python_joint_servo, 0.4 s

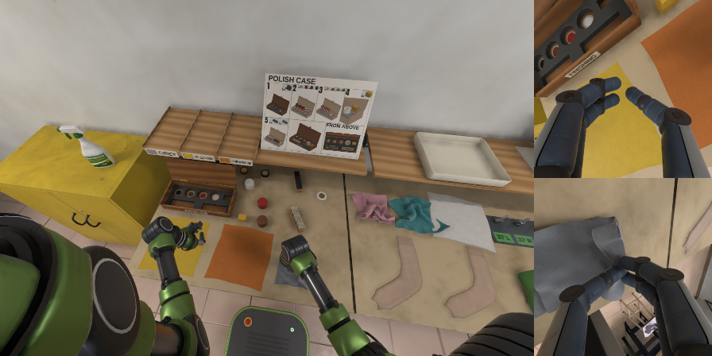R joints -33 -9 93 5 -80 124, 348 -114 882, 0 -56 -83, -3 -83 56, 0, tips 0 -7 145, 12 4 145, -12 4 146. L joints 37 -11 100 28 -102 6, 418 355 930, 57 0 -82, -53 -77 -37, 6, tips 0 12 145, 12 -11 146, -12 -11 146. Torso joints 814. Base. Camera 105 11 1811, 59 9 -80, 14 -99 0
right.servo_j([-0.575, -0.155, 1.623, 0.079, -1.392, 2.163])
right.gripper.move(0.000)
right.move_thumb(0.000, -0.007, 0.145)
right.move_index(0.012, 0.004, 0.145)
right.move_middle(-0.012, 0.004, 0.146)
left.servo_j([0.651, -0.184, 1.744, 0.482, -1.784, 0.106])
left.gripper.move(0.006)
left.move_thumb(0.000, 0.012, 0.145)
left.move_index(0.012, -0.011, 0.146)
left.move_middle(-0.012, -0.011, 0.146)
torso.move(0.814)
base.move(0.000, 0.000, 0.000)

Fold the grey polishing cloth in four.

right.servo_j([-0.727, -0.037, 1.439, -0.071, -1.437, 2.334])
right.move_thumb(0.000, 0.017, 0.130)
right.move_index(0.012, -0.013, 0.136)
right.move_middle(-0.012, -0.016, 0.136)
